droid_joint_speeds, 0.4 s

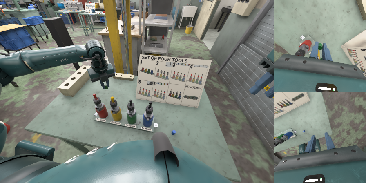R joints 114 67 -90 109 -74 107 -129, 393 -323 1104, 0 -1 -100, -12 -99 1, 31. L joints 90 56 -90 109 -99 90 -88, 461 271 956, 12 10 -99, 64 -77 0, 14. Torso joints 390. Base. Head 12 46. Camera 108 17 1319, 68 14 -72, 21 -98 0

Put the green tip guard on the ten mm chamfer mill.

[0.00, 0.00, 0.00, 0.00, 0.00, 0.00, 0.00, 0.72, 0.17, -0.38, 0.17, 0.32, 0.26, 0.31, 0.68, 0.93, 0.000, 0.000, 0.000, 0.000, 0.00, 0.00]
